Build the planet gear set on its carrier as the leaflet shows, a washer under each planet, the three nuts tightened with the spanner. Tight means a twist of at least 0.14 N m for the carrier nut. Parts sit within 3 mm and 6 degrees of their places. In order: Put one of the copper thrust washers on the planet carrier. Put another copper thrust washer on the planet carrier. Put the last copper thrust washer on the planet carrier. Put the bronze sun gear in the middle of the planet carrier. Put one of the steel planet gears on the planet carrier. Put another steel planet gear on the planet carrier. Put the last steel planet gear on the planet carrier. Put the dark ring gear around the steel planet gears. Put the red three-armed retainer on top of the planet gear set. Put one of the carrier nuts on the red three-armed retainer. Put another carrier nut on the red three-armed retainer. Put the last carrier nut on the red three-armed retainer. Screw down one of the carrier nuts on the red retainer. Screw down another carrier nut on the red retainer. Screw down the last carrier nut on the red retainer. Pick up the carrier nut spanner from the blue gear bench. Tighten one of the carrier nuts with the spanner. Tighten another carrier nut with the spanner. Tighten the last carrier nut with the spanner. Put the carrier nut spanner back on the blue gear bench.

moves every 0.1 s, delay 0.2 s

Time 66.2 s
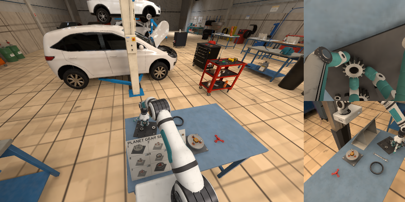C539 R481715421500600500513500401035t500475647i613463629m515521647r484521647l392465633e509592344

R500492499t500511495i494502505l504501503
R500486500i494502505l504501503
R501486500i494502505l504501503
R501490499t500510496i494502505m494492496r505492496l505502503
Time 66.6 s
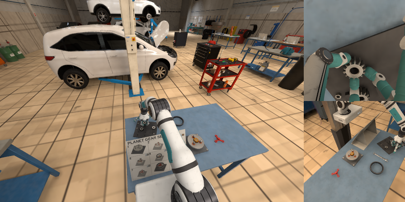C539 R480713421500600500513500401034t500476646i606466635m515521647r485521646l396466637e510591344

R501494499t500511495i494502504r506491496l503501502
R501496500i497501502l502501502
Rm494491496l504501502
Ri498501501l502501501
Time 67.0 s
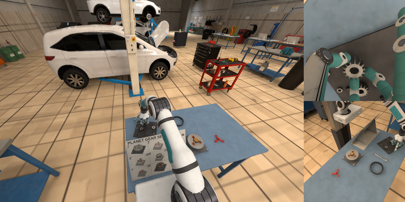C539 R480710421500600500513500401034t500476647i599468640m515521647r485521647l401468640e510588343

R502498498l499500499
R509492495i497501502
R518486492i497501502l494498496
R530483488500504500500
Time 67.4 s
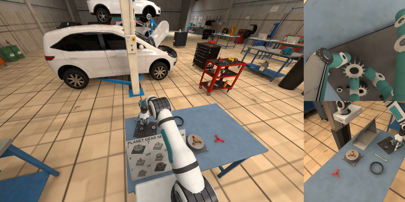C539 R481710421500600500513500401034t500476647i597469642m515521647r485521647l406470644e510588343

R539483484500510500500
R546485481500518500500
R551489479499525500500
R553491478499527500500
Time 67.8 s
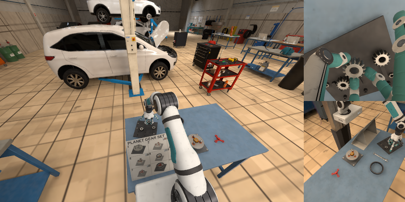C539 R495703416499600501502501400034t500476647i594470643m515520647r485520647l404469643e516578339

R554492477499527499500
R554492478500527499500
R553493480500527500500
R551493480500526500500
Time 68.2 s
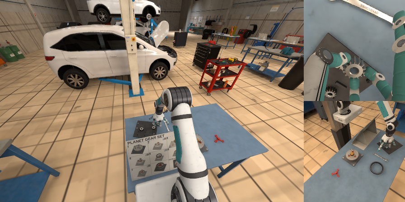C539 R520699405500600501457500410033t500476647i594470643m515520647r485520647l404469642e530565333

R551492479499526499500
R552491477499526499500
R553491476500526500500
R554492478500526500500
